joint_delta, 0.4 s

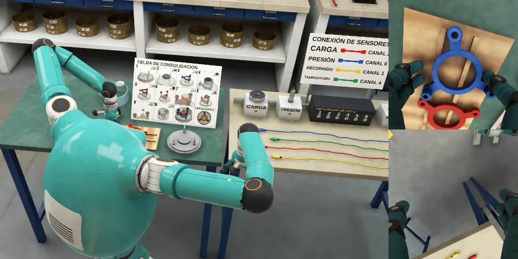R joints 65 111 -54 130 108 -81 -52, 297 -383 162, 0 0 -100, 0 100 0, 126, tips 0 -75 146, 12 74 147, -12 74 147. L joints 108 85 -122 134 -95 55 108, 305 291 27, -1 -1 -100, 73 68 -2, 85, tips 0 52 146, 12 -51 147, -12 -51 147. Torso joints 484. Base. Camera -615 -771 1260, 62 42 -66, 58 -81 4

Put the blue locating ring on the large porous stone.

R500501500501500500500500i500500500m500500500 L501501500501500500500491t500495500i500505500m500504500 B500500500
